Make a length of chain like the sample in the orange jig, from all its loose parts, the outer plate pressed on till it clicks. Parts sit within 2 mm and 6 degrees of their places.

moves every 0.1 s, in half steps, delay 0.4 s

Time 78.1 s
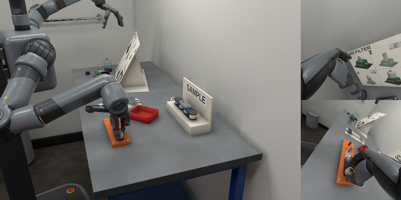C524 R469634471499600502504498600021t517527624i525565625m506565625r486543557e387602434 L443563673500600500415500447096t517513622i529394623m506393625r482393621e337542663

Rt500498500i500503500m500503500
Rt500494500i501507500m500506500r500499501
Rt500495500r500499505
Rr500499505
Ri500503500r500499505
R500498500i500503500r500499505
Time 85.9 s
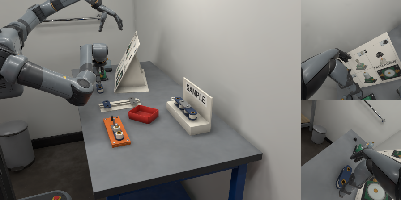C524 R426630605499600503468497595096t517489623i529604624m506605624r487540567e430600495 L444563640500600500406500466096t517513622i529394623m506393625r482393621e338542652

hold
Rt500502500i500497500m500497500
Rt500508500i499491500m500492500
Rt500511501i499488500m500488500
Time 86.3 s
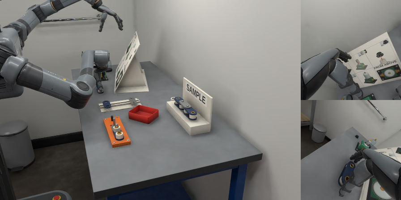C524 R426635605499600503468497595095t517491623i529603625m506603625r487540567e429602494 L444563640500600500406500466096t517513622i529394623m506393625r482393621e338542652

Ri499489500m500488500
Rt499498500i500501500m500501500
Rt500509502i500498501m500498500r500500499
Rt500523502i500492501m500493500r500500497
Rt501531501i499486501m500486499
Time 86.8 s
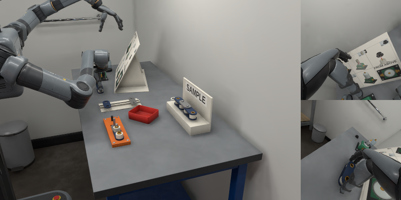C524 R426635605499600503468497595079t517498624i528593625m506594624r487540567e429602494 L444563640500600500406500466096t517513622i529394623m506393625r482393621e338542652

Rt501527500r500500497
Ri499485501m500485499r500500497
Rr500500497
Rr500500497
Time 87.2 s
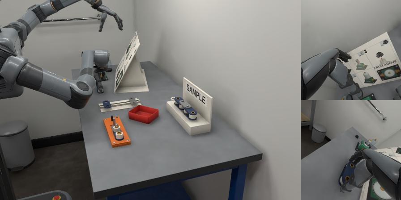C524 R426635605499600503468497595077t517500625i528593625m506594625r487540566e429602494 L444563640500600500406500466096t517513622i529394623m506393625r482393621e338542652

Rt502527500r500500497
R500496498
R500472498i499486500r500501497
R501446496
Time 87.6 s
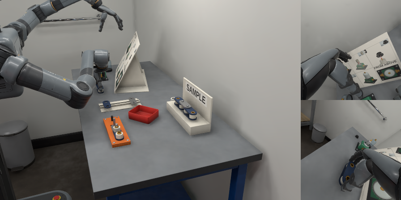C524 R426635605499600503468497595076t516500625i528592625m506593625r487540561e429602494 L444563640500600500406500466096t517513622i529394623m506393625r482393621e338542652

R506430475
R516430445r500501499
R524454417500502500500
R531482400
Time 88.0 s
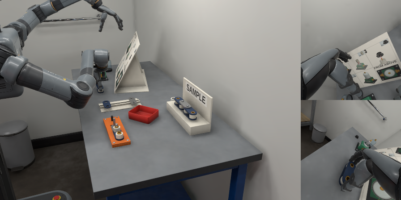C524 R427631605499600503468497595075t516500625i528592625m506593625r487541558e430600494 L444563640500600500406500466096t517513622i529394623m506393625r482393621e338542652

R532498394
R532500394
R532500394
R532500394
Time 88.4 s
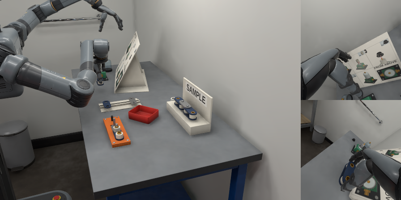C524 R431620592500600503469497595075t516500625i528592625m506593625r487542557e433599480 L444563640500600500406500466096t517513622i529394623m506393625r482393621e338542652

R532500394
R532500394
R532500394498500500500
R532500392
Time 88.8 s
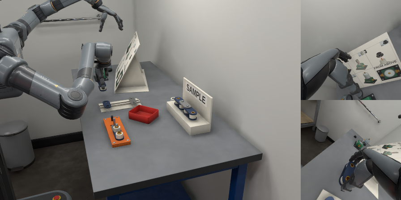C524 R438620569500600504469496595075t516500625i528592625m506593625r487542557e430600460 L444563640500600500406500466096t517513622i529394623m506393625r482393621e338542652

R532500394
R532500394500500500500
R532500394
R532500394
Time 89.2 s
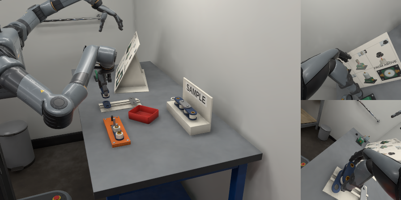C524 R445620546500600504470496595075t516500625i528592625m506593625r487542557e422597441 L444563640500600500406500466096t517513622i529394623m506393625r482393621e338542652

R532500394498502500500
R531500400
R526500417
R519500440
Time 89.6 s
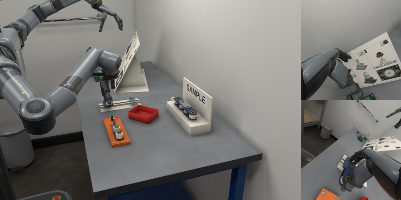C524 R452620523500600504470496595075t516500625i528592625m506593625r487542557e412592427 L444563640500600500406500466096t517513622i529394623m506393625r482393621e338542652

R511498468
hold
hold
hold
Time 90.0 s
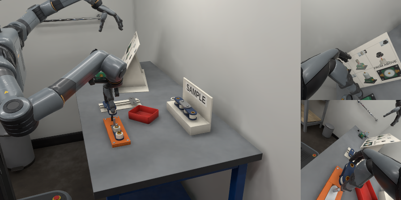C524 R458620505501600504471496596075t516500625i528592625m506593625r487542557e406589421 L444563640500600500406500466096t517513622i529394623m506393625r482393621e338542652

R498506500498500498500t503527500r500501500
R498510502496500499500
R498512502
R498514502
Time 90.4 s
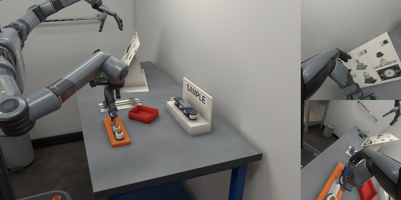C524 R460620502500600504471497596075t516500625i528592625m506593625r487542557e405588420 L444563640500600500406500466096t517513622i529394623m506393625r482393621e338542652

R498520500
R500522500
R500524500
R498526500
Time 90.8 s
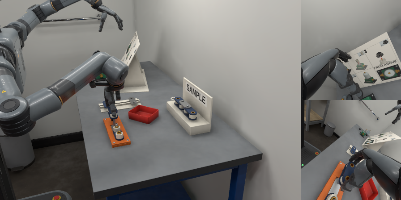C524 R459623502501600502471499596075t517500625i528592625m506593625r486543556e405589420 L444563640500600500406500466096t517513622i529394623m506393625r482393621e338542652

R498526500
R500522500
R500514500
hold
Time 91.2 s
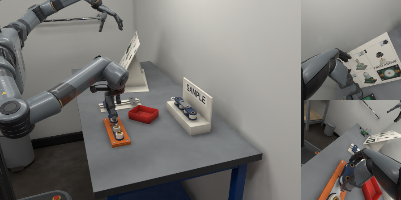C524 R459627502501600502471499596075t517500625i528592625m506592625r486543556e404590420 L444563640500600500406500466096t517513622i529394623m506393625r482393621e338542652

hold
hold
Rt501520501i499490501m500490500
Rt500507501i500497500m500496500
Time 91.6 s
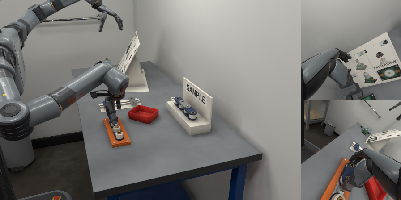C524 R459632502501600502471498596075t518500625i528592625m506592625r486543556e404592421 L444563640500600500406500466096t517513622i529394623m506393625r482393621e338542652

Rt500499500i500501500m500501500
Rt500499500i500501500m500501500
Rt500499500i500502500m500502500
Rt500499500i500502500m500502500
Rm500502500
Rt501499500
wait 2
R500496500t500499500i500503500m500504500r500499503
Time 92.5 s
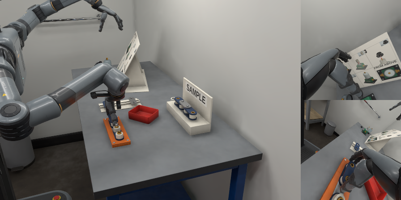C524 R459632502501600502471499596083t518496624i528595625m506596625r486543556e404592421 L444563640500600500406500466096t517513622i529394623m506393625r482393621e338542652

R500474500t499499500i500504500r500499505
R497452507t499498500i500505500m500505500r500499505
R488452538t499495498i501506499m500506499r500499505
R479464572500500502500m500505500r500499505
R472480593t500496499r500499504
R469494604502498502500r500499503
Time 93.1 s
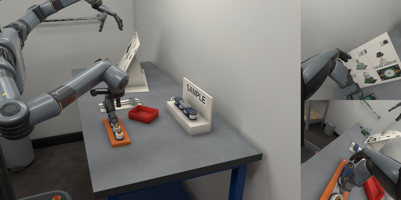C524 R459627502501600502470498596089t517494624i528600625m506600625r487542561e405590420 L444563640500600500406500466096t517513622i529394623m506393625r482393621e338542652

R468500606
R467500604502498500500
R467500604502498500500
R471504600
